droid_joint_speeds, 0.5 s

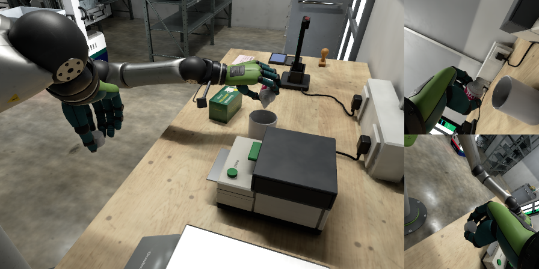R joints 89 12 -78 77 117 -80 -55, 488 91 208, 0 0 -100, -50 87 0, 22, tips 16 29 124, 21 65 126, 4 65 125, -12 60 121, -27 62 109. L joints 33 42 -16 78 1 -31 15, 732 520 123, 58 48 -65, -79 13 -60, 36, tips 19 -22 124, 21 -73 125, 4 -73 125, -13 -70 121, -28 -67 110. Camera 804 -209 502, -28 75 -59, 94 34 -1

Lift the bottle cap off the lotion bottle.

[0.00, 0.00, 0.00, 0.00, 0.00, 0.00, 0.00, 0.93, 0.000, 0.000, 0.000, 0.000, 0.000, 0.000, 0.000, 0.000, 0.000, 0.000, 0.000, 0.000, 0.000, 0.000, 0.000, 0.13, 0.14, 0.05, -0.20, 1.25, -0.07, 0.12, 0.77, 0.000, 0.000, 0.000, 0.000, 0.000, 0.000, 0.000, 0.000, 0.000, 0.000, 0.000, 0.000, 0.000, 0.000, 0.000]
